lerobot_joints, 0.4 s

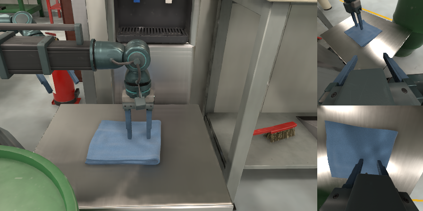R joints 44 72 78 0 -89 -89, 449 -553 463, 1 -1 -100, 71 -71 1, 42. L joints -38 7 14 43 -61 -63, 381 -275 548, 0 -76 -64, -100 0 0, 80. Torso joints 212. Camera 56 -971 909, 64 57 -52, 68 -74 3
{"right_j1.pos": 43.8, "right_j2.pos": 71.7, "right_j3.pos": 77.6, "right_j4.pos": -0.2, "right_j5.pos": -89.4, "right_j6.pos": -88.7, "right_grip.pos": 53, "left_j1.pos": -38.5, "left_j2.pos": 7.1, "left_j3.pos": 14.2, "left_j4.pos": 42.9, "left_j5.pos": -61.4, "left_j6.pos": -63.0, "left_grip.pos": 100, "t1.pos": 212.2}

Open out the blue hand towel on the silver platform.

{"right_j1.pos": 43.6, "right_j2.pos": 48.0, "right_j3.pos": 53.8, "right_j4.pos": -0.1, "right_j5.pos": -88.6, "right_j6.pos": -88.6, "right_grip.pos": 53, "left_j1.pos": -38.5, "left_j2.pos": 7.1, "left_j3.pos": 14.3, "left_j4.pos": 42.8, "left_j5.pos": -61.4, "left_j6.pos": -62.9, "left_grip.pos": 100, "t1.pos": 212.2}
